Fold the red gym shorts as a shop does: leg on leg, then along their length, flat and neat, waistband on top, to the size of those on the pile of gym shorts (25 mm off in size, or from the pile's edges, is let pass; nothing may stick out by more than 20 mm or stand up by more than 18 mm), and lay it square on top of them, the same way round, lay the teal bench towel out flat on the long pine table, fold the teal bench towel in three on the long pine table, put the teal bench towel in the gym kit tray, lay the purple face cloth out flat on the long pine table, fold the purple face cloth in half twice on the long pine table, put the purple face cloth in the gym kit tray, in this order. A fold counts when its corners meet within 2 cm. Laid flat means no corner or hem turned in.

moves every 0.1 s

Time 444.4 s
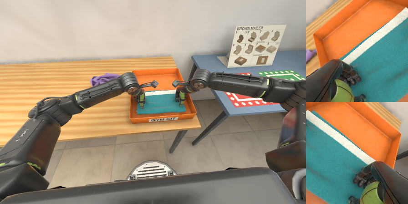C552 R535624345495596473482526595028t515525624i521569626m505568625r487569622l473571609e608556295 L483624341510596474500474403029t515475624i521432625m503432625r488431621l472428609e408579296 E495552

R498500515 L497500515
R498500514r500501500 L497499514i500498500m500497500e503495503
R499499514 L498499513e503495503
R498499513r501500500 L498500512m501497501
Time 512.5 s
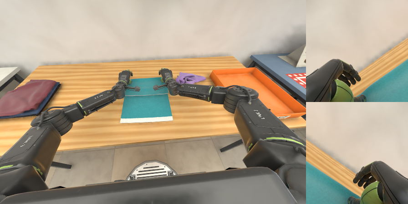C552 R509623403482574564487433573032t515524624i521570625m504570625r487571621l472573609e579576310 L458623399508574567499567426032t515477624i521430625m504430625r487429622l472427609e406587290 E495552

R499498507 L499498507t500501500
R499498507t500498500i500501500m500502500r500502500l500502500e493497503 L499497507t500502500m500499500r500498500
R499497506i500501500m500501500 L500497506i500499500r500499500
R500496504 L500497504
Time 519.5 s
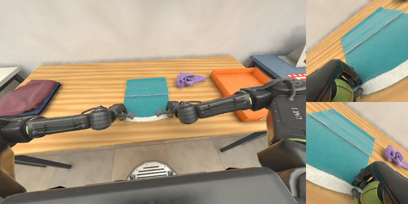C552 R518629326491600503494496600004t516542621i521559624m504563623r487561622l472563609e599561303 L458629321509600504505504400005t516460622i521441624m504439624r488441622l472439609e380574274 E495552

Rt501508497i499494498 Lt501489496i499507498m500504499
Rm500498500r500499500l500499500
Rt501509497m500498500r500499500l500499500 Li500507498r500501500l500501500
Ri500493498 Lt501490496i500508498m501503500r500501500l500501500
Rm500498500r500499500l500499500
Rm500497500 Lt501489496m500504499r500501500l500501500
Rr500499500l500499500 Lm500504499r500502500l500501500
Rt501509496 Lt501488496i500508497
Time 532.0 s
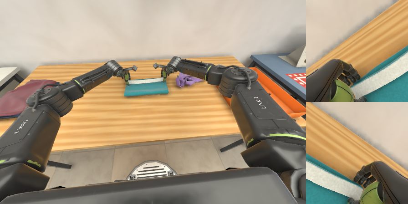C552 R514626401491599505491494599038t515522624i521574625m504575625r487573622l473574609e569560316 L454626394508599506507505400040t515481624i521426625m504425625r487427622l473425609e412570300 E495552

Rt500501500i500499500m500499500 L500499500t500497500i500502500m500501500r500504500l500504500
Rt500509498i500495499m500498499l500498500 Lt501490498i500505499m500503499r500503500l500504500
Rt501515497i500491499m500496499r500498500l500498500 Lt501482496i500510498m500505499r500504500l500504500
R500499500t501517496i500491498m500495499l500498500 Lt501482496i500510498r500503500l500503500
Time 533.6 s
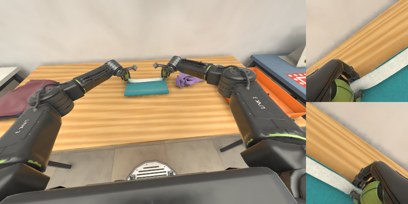C552 R514626402491599505491494599011t516537623i521562625m504564625r488560622l472562609e568561316 L453626395508599506507506400013t515464623i521438625m504436625r487440622l472438609e413569301 E495552

Rt501510497i499493499m500496499 L500499500t501490497i500506498m500504499
Rt501512496i499492498m500496499r500498500l500499500 Lt501487496i500508498m500504499
Rl500499500
Rt501510497m500497499r500498500l500498500 Lm500503499r500501500l500501500
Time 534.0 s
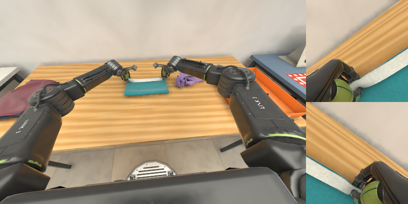C552 R514626402491599505491494599006t516539622i520560625m504561624r488558622l472561609e568561316 L453626395508599506507506400005t516459622i521440625m504439624r487441622l472439609e413570301 E495552

R500499500t501512495i500492497m500496499r500498500 Lt501489496i499508498m500503499r500502500l500502500
Rt501513495l500498500 L500499500t501488495m500504499
R500499500i500491497
Rt501513495 Lt501487495i500509497r500501500l500501500
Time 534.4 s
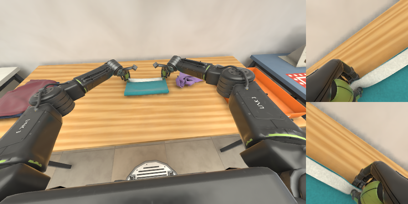C552 R514626403491599505491494599005t516540622i521559624m504560624r488557622l472559609e568561316 L453626396508599506507506400003t515459622i521440625m504441624r488443622l472441609e413570301 E495552

hold
Rt501514495r500499500 L500499499m500503499r500501500
Rm500496499 Ll500501500
Lr500501500
Rl500499500
Rt501514494i499490497r500499500
hold
Li499510497
Rt502515494i500490497m500496498
hold
Rl501499500 Lt502486495m500503499
Lr500501500
R500498499 L500498499
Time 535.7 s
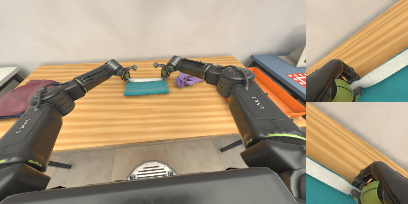C552 R514626403491599505491494599004t516540623i521559625m504559624r488555622l473557609e568561316 L453626396508599506507506400003t516458622i521440625m504441624r488444622l472442609e413570301 E495552

R500491497 L500491497m500504499l500501500
R500484495 L501484495
R501478492e507485500 L501478493i499511496
R500476490 L500476491t502486494r500501500
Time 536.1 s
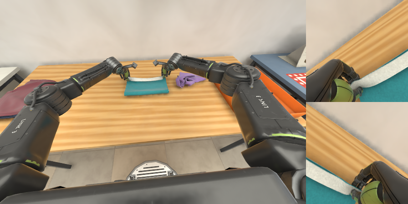C552 R514621401491599505491494599004t516540623i521559625m504559624r488555622l473557609e570557316 L454621394508599506507506400002t516458623i521440625m504442624r488445622l472443609e411567300 E495552

R500474487m501496499 L500474488
R500474483 L501474485
R501473480 L501473482
R501475477r500499500 L501474479500500500500
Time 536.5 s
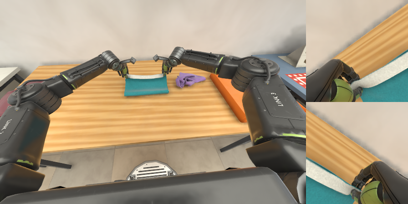C552 R514610395491599506491494599004t516540623i521559625m504559625r488555622l473557609e577551314 L454610388508599506507506400002t515458623i520440625m504442624r488446622l472443609e405563298 E495552

R500478475 L501476477e484489492
R500480473 L501478475e484487492
R501482471e516488492 L501482472
R501485469e515489492 L502485471
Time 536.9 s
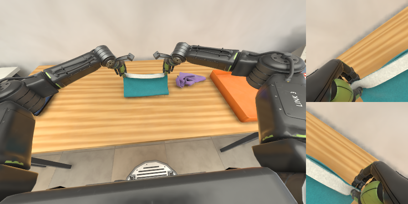C552 R515601384491599506491493599004t516540623i521559625m505559625r488554622l473557609e585545311 L454601378508599507508506400002t515458622i520440625m504442624r488446622l472443609e397558294 E495552

R501489469499500500500e514491492 L502488471500500500500
R501494470 L501494472
R501496472 L501496473
R501498474 L502498475
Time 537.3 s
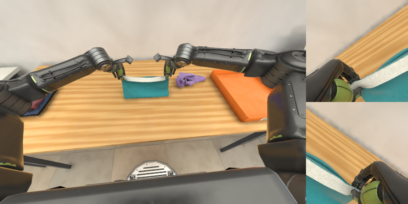C552 R515598372491599506491493599004t516540623i521559625m505559625r488554622l473557609e591543307 L455598366508599507508507401002t515458622i520440625m504442624r488446622l472443609e391557290 E495552

R501499477 L501499477
R501499480 L501499481
R500499488 L501498488
hold
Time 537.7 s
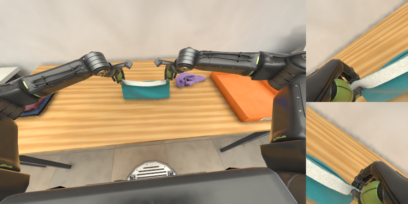C552 R516598364491599506491494599004t516540623i521559625m505559625r488554622l473557609e594543306 L455598359508599507508506400002t515458622i520440625m504442624r488446622l472443609e388557288 E495552

hold
hold
hold
hold
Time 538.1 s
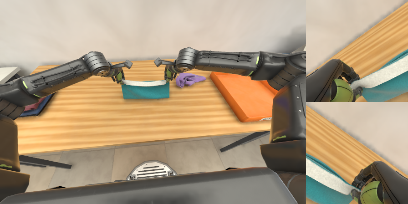C552 R516598364491599505491494599004t516540623i521559625m505559625r488554622l473557609e594543306 L455598359508599506508506400002t515458622i520440625m504442624r488446622l472443609e388557288 E495552

hold
hold
hold
R500499506 L499500506
R499500514 L499501514
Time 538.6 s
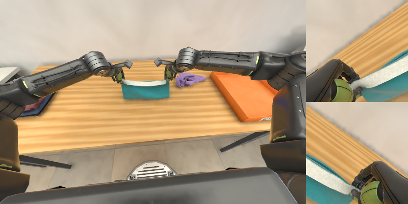C552 R516598365491599505491494599004t516540623i521559625m505559625r488554622l473557609e594543306 L455598360508599506507506400002t515458622i520440625m504442624r488446622l472443609e389557288 E495552

R499502519e490499506 L499502519
R500504522 L499503521
R500504524 L499505522
R500506524 L499507523
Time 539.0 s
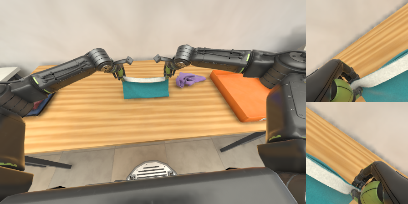C552 R515600375491599505491495599004t516540623i521559625m505559625r488554622l473557609e589544308 L455600369508599506507506400002t515458622i520440625m504442624r488446622l472443609e393558291 E495552

R499508525 L499509524
R499511525 L499512524
R499514525 L499515524e515503510
R500517524 L498517523e515505509
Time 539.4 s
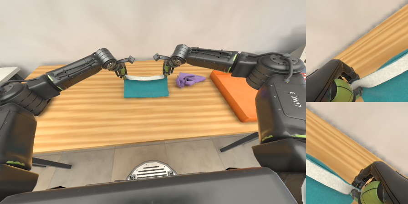C552 R515605386491599504491495599004t516540623i521559625m505559625r488554622l473557609e583547312 L454606380508599506507505400002t515458622i520440625m504442624r488446622l472443609e399560295 E495552

R500518523 L498518521
R500519521 L499520518
R499520518501500500500 L499520516
R500521516e483513505 L499521514
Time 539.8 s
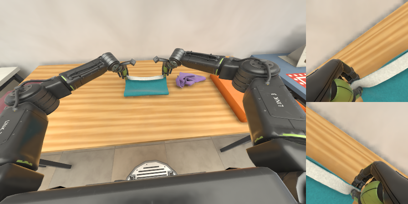C552 R514614395491599504491495599004t516540623i521559625m505559625r488554622l473557609e576553314 L454614389508599506507506400002t515458622i520440625m504442624r488446622l472443609e405564298 E495552

R500520513e484512504 L500520511
R500518509e486510503 L500520508
R500517506e488511502 L499517506
R500515504 L500516504500500500500
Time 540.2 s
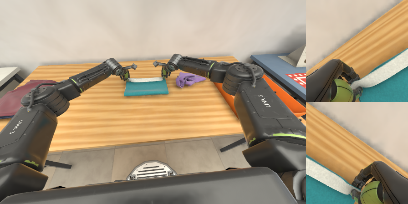C552 R514623400491599505491495599004t516540623i521559625m505559625r488554622l473557609e570558316 L454623393508599507507506400002t515458622i520440625m504442624r488446622l472443609e410569300 E495552

R500510501 L500509501
hold
hold
hold
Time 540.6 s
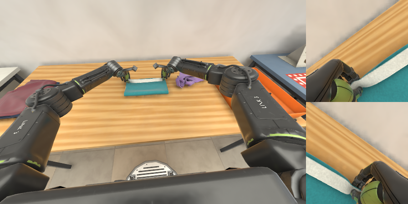C552 R514626401491599505491494599004t516540623i521559625m505559625r488554622l473557609e569560316 L454626394508599507507506400002t515458622i520440625m504442624r488446622l472443609e411570300 E495552

R500499500501500500500 L500499500501500500500
R500499500503500500500t501510497i500493498m500497499r500502500l499501500 L500499501502500500500t501491497i500508498m500502500r500498500l500499500
R500499500503500500500t500501500i500498500m500499500r500505500l499504500 L500499501503500500500t500501500i500503499m500499500r500495500l500496500
R500499500503500500500t499493501i500503500m499503500r500508500l500507500 L500498501503500500500t500510502i501498500m500496501r500492500l500493500
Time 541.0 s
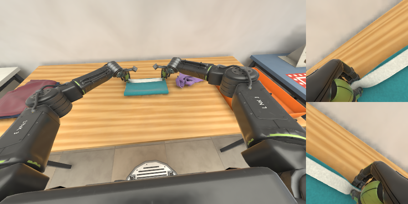C552 R514626402490599508491491599006t516539623i521560626m505560625r488557622l472559609e570560316 L454626395509599510507509401003t515459623i521440625m504442624r488443622l472441609e411570300 E495552

R500499501503500500500t499491501l500507500 L499498501503500501500t500511502m500495501r500493500l500493500
R500499501503500500500t499490501i500504500m499505500r500506500l500506500 L499499501503500501500t500512501i500495500m500494501r500494500l500494500
R500498500503500500500t499492501i500503500m500503500 L500499501503500500500t500507500m500495500
R500498500503500500500t500492500i500504500m500503500r500504500l500504500 L500499501503500500500t500506500i500496500m500494500r500496500l500496500
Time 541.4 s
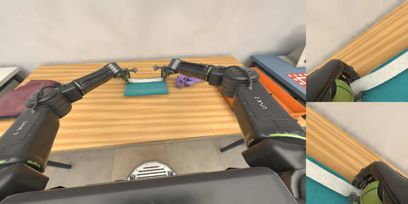C552 R514625403490599512491487599020t515529624i521564625m504564625r488564622l472566609e570560316 L453625396508599514507513401020t515471624i521436625m504436625r488436622l472434609e410571299 E495552

R499498500503500501500t500494500i500502500 L500498501503500500500i500497500
R499498501503500501500t500494500i500503500m500503500r500503500l500504500 L500498501503500500500t500505500i500497500m500496500r500496500l501496500
R500498501503500500500 L500498500503500500500t500504500m500499500
R500498500503500500500t500495500i500503500m500504500r500503500l500503500 L499498501503500500500t500505500i500497500m500499500r500497500l500497500
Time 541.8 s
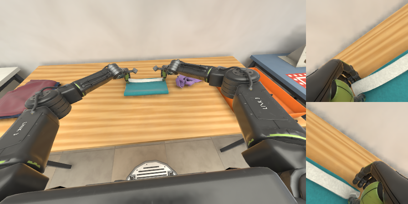C552 R514625404490598517491482598029t515523624i521567625m504567625r488567622l472570609e571561315 L453625397508598518507517402028t515475624i521433625m504431625r487432622l473430609e410571299 E495552

R500498500503500500500 L499498501503500500500t500504500
R499499501503500500500t501496500i500504500m500503500r500504500l500503500 L499499501503500501500t500505500i500497500m500497500r500497500l500497500
R499499500
Rt501499500i500502500 Lm500498500
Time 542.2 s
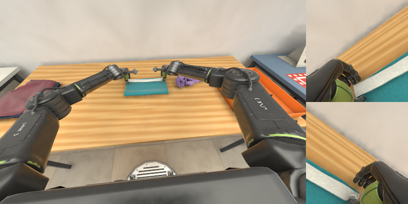C552 R513625404490598520491479597037t515519624i521571625m504570625r488571622l472573609e571561315 L453625398507598521507520402035t515480624i521430625m504429625r487429622l473427609e410572299 E495552

hold
Rt500501500 Lt500501501
Lt500500501
Rt500502500
Rt500504500i500498500m500499500r500498500l500499500 Lr500503500l500502500
Rt500505500i500497500r500494500l500494500 Lt500494499i500502500m500502500r500506500l500506500
R500499499499500500500i500497500m500497500r500497500l500497500 L500499499499500500500t500495499i500503500m500504500r500503500l500503500
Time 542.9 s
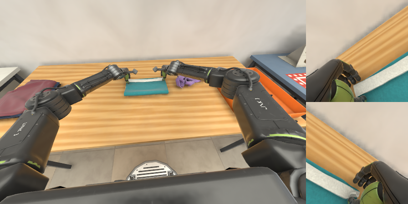C552 R513625404490598519491480597031t515523624i521569625m504570625r488568622l472570609e571561315 L453625398507598521507520402032t515477624i521430625m504430625r487433622l473430609e410572299 E495552

R500499499498500500500t500504500m500499500r500495500l501495500 Lt500492499m500501500r500503500l500503500
R500498499t501509498i500495499m500497499r500496500l501496500 L500498499499500500500t501487497i500506499m500503499r500502500l500502500
R500498499499500500500t500502500i500498500m501500500 L500498499499500499500t501480495i500509498m500504499r500503500l500503500
R500498499499500500500t500507499i500496499m500498500r500497500l500497500 L500498499499500499500t501483495i500509498m500506499r500503500l500503500
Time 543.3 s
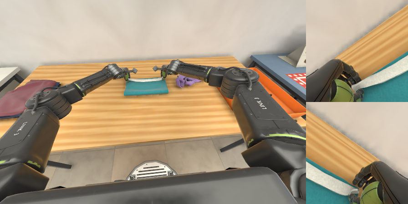C552 R513625404490598517491482598023t516529624i521565625m504568625r488564622l473565609e571561315 L453625397508598519507518402010t516461621i521438624m504434624r487435622l473433609e410572299 E495552

R500498499499500500500t500499500i500501500m500501500 L500498498499500500500t501489497i500507498m500505499r500503500l500503500
R501498498499500500500t500506499i500497499m500498500 L501498498498500500500t501494498i500505499m500504499r500503500l500504500
R501498498499500500500t500500501i500498501m500496501r500501500l500501500 Li500505499m500503500r500503500
R500498499498500500500t500501501r500499500l500499500 L500498499499500500500t500494498i500506499m500503500r500503500l500503500
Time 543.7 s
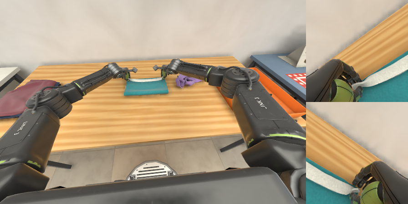C552 R514625404490598515491484598017t515532624i521563625m504565625r488563622l473565609e571561316 L453625397508598517507516402004t517458620i521440624m504439624r487439622l472437609e410571299 E495552

Rt499500501i500498501m500495500 L500498499499500500500t500493498r500503500l500502500
R500498499499500500500t500503499i500499499m500499499r500495500l500496500 L500498499499500500500t500492497i499507498m500503499l500502500
R501498498499501500500t501510498i500495499m500497499r500495500l500495500 L500498499499500500500r500502500l500502500
R500498498499500500500t500501500i500498500m500499500r500495500l500495500 L500498499498500500500t500491497i499508498m500503500r500502500l500502500
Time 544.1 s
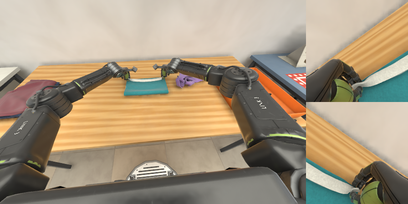C552 R514625404490599513491486599009t516537623i521560625m504562625r488558622l472560609e570560316 L453625397508599515507514401002t516458621i521440624m504441623r487442622l472440609e411571300 E495552

R500498499499500500500t500505499i500496500m500498500 Lm500502500
R500498499498500500500t499500501i500497500m500496500l500499500 L501498499499500500500t501491497l500501500
Ri500497500 L500498499499500500500t501490496i500509497m500503499r500502500l500502500
R499498498499500499500t500501501i500496500m500496500r500494500l500495500 L500498498498500500500
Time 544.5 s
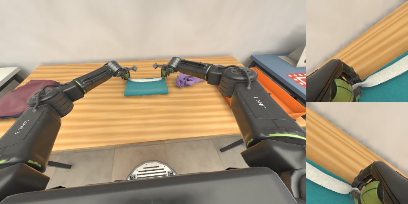C552 R514624404490599511491488599006t515537624i521557625m504558625r488556622l472558609e569560316 L453624397508599513507512401001t516458621i521441625m504442624r487444622l472442609e412570300 E495552

R500498499499500499500t500503500i500496500m500496500
R500498499499500500500t500504500i500495500m500496500r500494500l500495500 L500498499499500500500
Rt500505500i500495500m500495500r500495499l500494500 Lt501489496
Ri500494499m500495500 Li499510497
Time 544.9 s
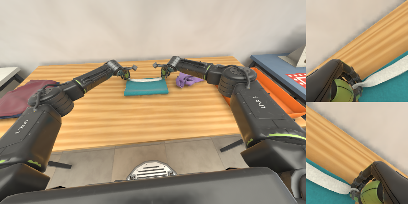C552 R513624404490599510491489599002t515537625i521554626m504555626r487549622l472551610e568560316 L453624397508599511507510401001t516457621i521441625m504443624r488445622l472443609e412570301 E495552

Rt500507500i500493499m500494500 Ll500501500
Rt500503499i500493498m500493499 Lm500503499r500501500
Rt500507498i499495498m500497498 Lt501488496
Rt501516495i498491497m501494497
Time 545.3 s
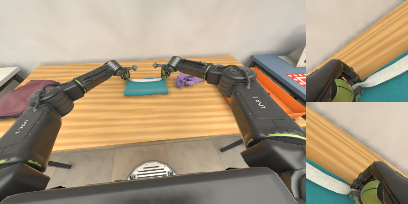C552 R513624404490599510491489599002t515536626i522553626m503553627r487548621l472549609e569560316 L453624397508599511507510401000t516457622i520441625m504443624r488445622l472444609e412570301 E495552

Rt502525491i498488495m501493496 Lr500501500l500501500
Rt502527490i498485494m501492496 Lt501488495i500512496m501504499r500501500
R500498498 L500498498
R500492496 L500492497r500501500
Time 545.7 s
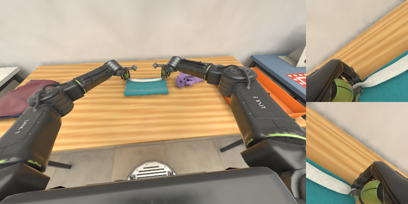C552 R513624404490599510491489599000t514539625i520553626m504553627r487548621l472549609e569560316 L453624397508599511507510401000t516457622i521441625m504443624r488446622l472444609e412570300 E495552

R501485495 L500485495l500501500
R500480492 L500480492
R500479490e507486499 L501478490e491487499
R500478488 L501477489e491489498
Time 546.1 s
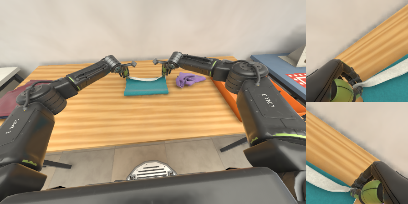C552 R514616401490599510491489599000t516540625i519554626m504553627r487547621l472549609e572555316 L453616394508599511507511401000t516457622i521441625m505443624r488447622l472445609e409566300 E495552

R501479487499500500500 L501479488e491491497
R501481488 L501482488
R500486489 L500485490
R500491493 L500490494
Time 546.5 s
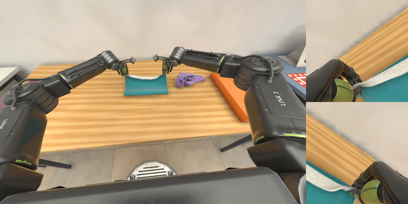C552 R514609396490599510491489599000t517541625i519554627m504553626r487547621l472549609e577550314 L453609390508599511507511401000t516457622i521441625m505443624r488447622l472445609e404562298 E495552

hold
R500499499
hold
hold
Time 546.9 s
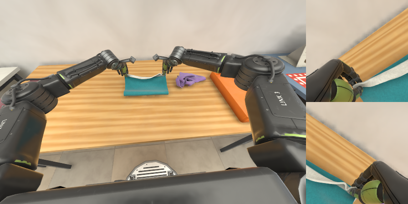C552 R514609396490599509491490599000t517542625i519554627m504552626r487547621l472549609e577550314 L454609390508599511507510401000t516457622i521441625m505443624r488447622l472445609e404562298 E495552

hold
hold
hold
hold
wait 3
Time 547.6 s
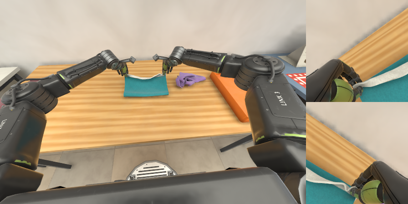C552 R514609396490599509491490599000t517542625i519554626m504552626r487547621l472549609e577550314 L454609390508599511507510401000t516457622i521441625m505443624r488447622l472445609e404562298 E495552

R500505501 L500506499
R501512504 L501513499
R501518507 L501518499
R501520509 L500519501
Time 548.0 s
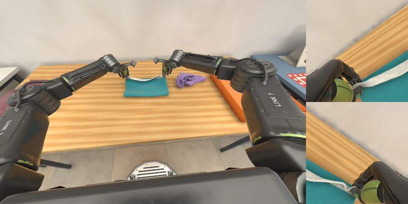C552 R514615399490599509491490599000t517542625i519554626m504552626r487547621l472549609e575553315 L454615390508599511507510401000t516457622i521441625m505443624r488447622l472445609e405565298 E495552

R500520510 L499520504
R500518511 L499520506
R499517509 L499518505
R500514506 L500514504
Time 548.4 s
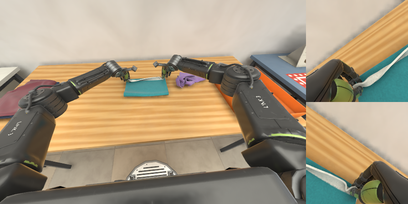C552 R514623403490599509491491599000t517542625i519554626m504552626r487547621l472549609e570559316 L454623392508599511507510401000t516457622i521441625m505443624r488447622l472445609e408569299 E495552

R500507503 L500507502
R500501500
hold
hold
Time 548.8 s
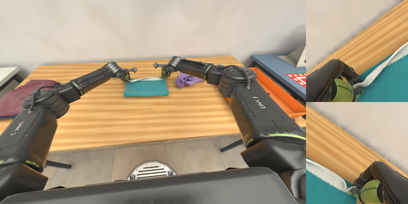C552 R514625404490599509491490599000t517542625i519554626m504552626r487547621l472549609e569560316 L454625393508599511507510401000t516457622i521441625m505443624r488447622l472445609e409570299 E495552

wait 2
R500499499501500500500t500520492i501486495m501494497l500501500 L500499499501500500500t500491496i500510497m500503499
R500498500502500500500t499510496i501492497m500498498r500504501l500504500 L500498499502500500500t500492497i500509497
R500498500503500500500t498497499i501503499m500505499r500507500l500509500 L500498499502500500500t500496498i500507498m500501499r500499500l500498500
R499498499503500500500t496496499i500502499r500507500l500506500 L500498500502500500500t499504501i499501499m500497500r500494500l500494500
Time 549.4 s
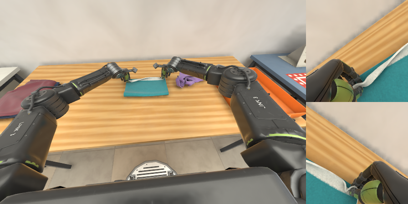C552 R514624404490599512491488599000t518541625i521555627m504553626r487551622l472552609e569560316 L454624393508599513507512401001t517458622i522441625m504443625r488447622l472445609e408570299 E495552

R500498499502500500500t496490499i500508498m500510499r500511500l500511500 L500499500503500500500t498510502i499497500m500495501r500492499l500492500
R500498500502500500500i500506499m500506500r500507500l500506500 L500499500503500500500t498513502i499494500m500493501r500490500l500491500
R500498500503500500500t499490499i500509499m500507500r500509500l500509500 L500499501502500500500t499513501i500493500m500494500r500492500l500492500
R500499500503500500500t500494500i500506500m500505500r500507500l500507500 L500499501502500500500t500507500m500495500r500494500l500494500
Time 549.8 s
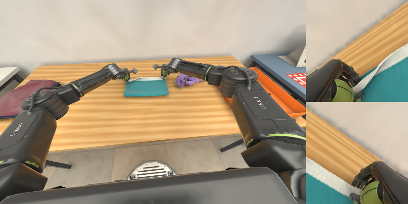C552 R514624405490598515491484598016t514531624i521562625m504562625r487561621l472562609e570561316 L454624394508598516507516402019t515470624i521436625m504437625r488437622l472435609e408571298 E495552

R500499500502500500500m500505500r500506500l500507500 L500499501503500500500t500504500i500496500m500496500r500496500l500495500
R500498500502500501500t501496501i500504501m500506501r500506500l500506500e498498501 L500498502503500501500t500504500i500495500m500495500r500495500l500494500e502498501
R500498500503500501500 L500498502502500501500
Rm500502500 L500498502502500500500t500503500m500497500r500496500
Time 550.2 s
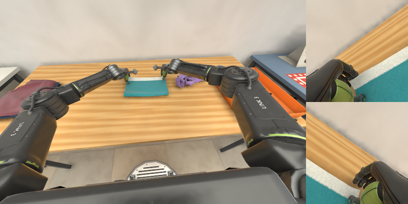C552 R514624406489598519491480598027t515526624i521568625m504568626r487568621l472570609e570560316 L454624395507598520507519402029t515475624i521431625m504431625r487431622l472428609e408571298 E495552

R501499500501500500500t500499500 L500499503
L500499504t500502500i500499500m500498500r500498500l501499500
R499498500 L500499506
R499499501 L499499507t500502500i500498500m500498500r500499500l500498500
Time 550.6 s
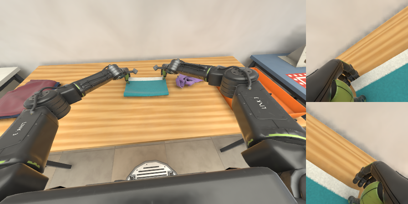C552 R514624406489598519491480597029t515525624i521568626m504568625r487569621l472571609e570560316 L454625398507598521507520402034t515478624i521429625m504429625r487428622l473427609e410571299 E495552

R500498501 L499499507t501501500
R500498501 L500499507
R500497501502500500500 L500498507
R500498501503500500500 L499498507
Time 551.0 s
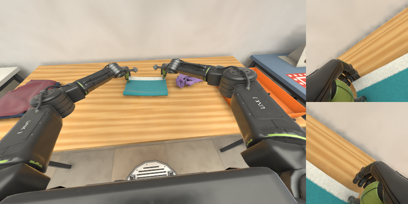C552 R514624407489597520491479597029t515525624i521568626m504568625r487569621l472571609e569561316 L453625401507598521507520402036t515479624i521428625m504428625r487428622l472425609e413571301 E495552

R500498500503500500500 L499497507
R499497501503500500500 L500497507
R500496501503500500500 L499496506
R500495500503500500500 L500495504
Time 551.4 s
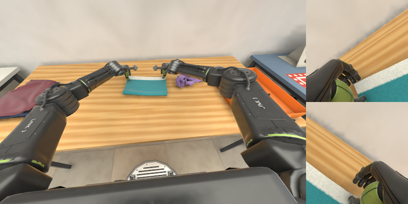C552 R513623408489596525491474596029t515525624i521568626m504568625r487569621l472571609e570561316 L453624405507598521507520402036t516479624i521428625m504428625r487428622l472425609e417570302 E495552

R500493499 L500492503
R500490498 L500489501
R500486498 L500485499
R500484499 L500483499
